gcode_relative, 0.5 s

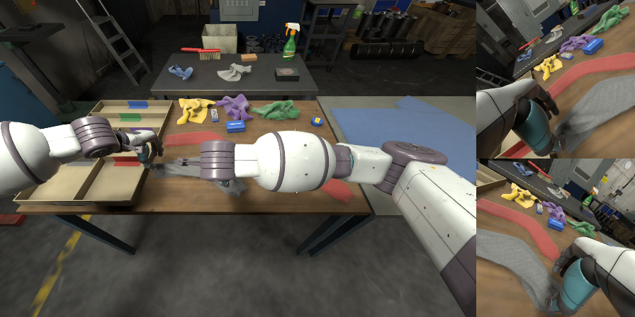R 567 32 878, -1 0 -100, 96 -27 -1, 48, tips 21 23 153, 30 92 155, 6 92 154. L 640 320 879, 0 0 -100, -100 8 0, 44, tips 21 -26 153, 30 -90 155, 5 -90 155. Base. Head 0 50. Camera 204 0 1407, 64 0 -77, 0 -100 0

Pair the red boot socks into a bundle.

T1 G91 G1 X65.6 Y-1.6 Z17.0 A0.0 B0.0 C0.0 S48.8
T1 M100 (index) 0.0 1.3 0.7
T2 G91 G1 X69.4 Y-2.7 Z18.5 A-0.1 B0.1 C-1.5 S45.7
T2 M100 (index) 0.0 -1.1 0.0
